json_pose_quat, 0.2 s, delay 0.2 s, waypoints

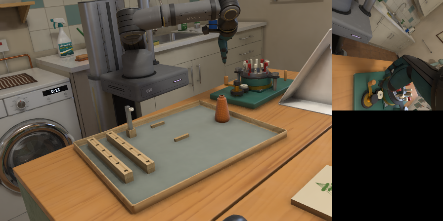R 405 144 1022, 0 3 -100, -69 73 2, 14, tips 13 21 104, 13 58 105, 6 37 62. Base. Camera 1102 -728 1264, -72 59 -36, 66 75 -9
{"arm": {"position": [0.405, 0.144, 1.022], "rotation": [0.004, -0.369, 0.929, 0.014], "gripper": 0.014, "thumb": [0.013, 0.021, 0.104], "index": [0.013, 0.058, 0.105], "middle": [0.006, 0.037, 0.062]}, "base": [0.000, 0.000, 0.000]}

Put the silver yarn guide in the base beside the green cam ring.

{"arm": {"position": [0.398, 0.030, 1.022], "rotation": [-0.003, -0.242, 0.970, 0.009], "gripper": 0.016, "thumb": [0.012, 0.019, 0.104], "index": [0.013, 0.060, 0.105]}}
